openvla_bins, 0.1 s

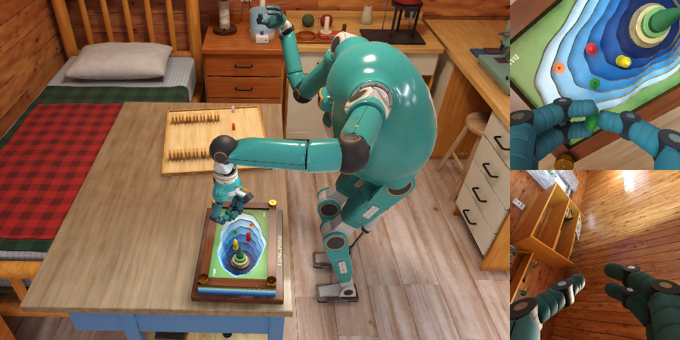R 43 -631 1722, -42 1 -91, 87 -27 -40, 20, tips 0 -20 145, 12 18 147, -12 18 147. L -72 134 1186, 1 78 62, -64 48 -60, 1, tips 0 10 129, 12 -7 130, -12 -8 131. Base. Camera 1765, 0 -78 -62

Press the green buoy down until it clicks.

128 128 128 128 128 128 42 128 128 128 128 128 128 128 128 128 128 128 128 128 128 128 0 128 128 128 128 128 128 128 128 128 128 128 128
